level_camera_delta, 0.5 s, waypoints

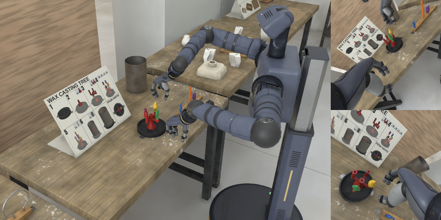R -18 924 1581, 2 100 -4, -84 4 55, 38, tips 15 21 124, 24 74 125, 6 74 125, -10 40 66, -21 39 59. L 61 924 1246, 0 100 0, 66 1 -75, 30, tips 15 -24 124, 24 -69 126, 6 -70 125, -10 -41 66, -21 -39 60. Base. Camera 1887, 0 54 84, 100 0 0

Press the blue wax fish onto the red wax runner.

R566517547504499502490t500507500i500495501m500497500r500500500l500500500 L500500500500500500501t500500500l500500500 B500500500
